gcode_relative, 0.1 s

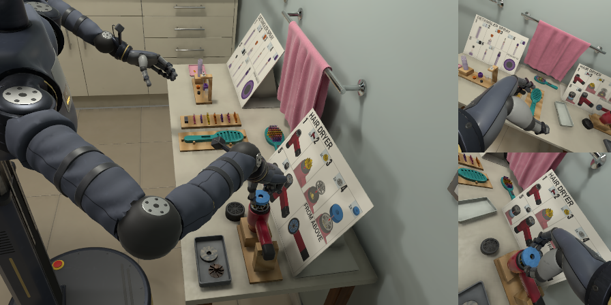R 568 -235 178, 0 0 -100, 89 46 0, 42, tips 15 18 124, 24 75 125, 6 75 125, -10 42 56, -22 42 51. L 400 303 253, 35 -76 -54, -91 -41 0, 88, tips 15 5 124, 21 -98 126, 4 -98 125, -13 -99 122, -28 -99 105. Base. Camera 229 -886 909, 27 73 -63, 95 -30 6

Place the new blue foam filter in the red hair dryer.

T1 G91 G1 X1.0 Y-0.4 Z-2.1 A0.0 B0.0 C0.0 S27.5
T2 G91 G1 X0.0 Y0.0 Z0.0 A0.0 B0.0 C0.0 S88.7
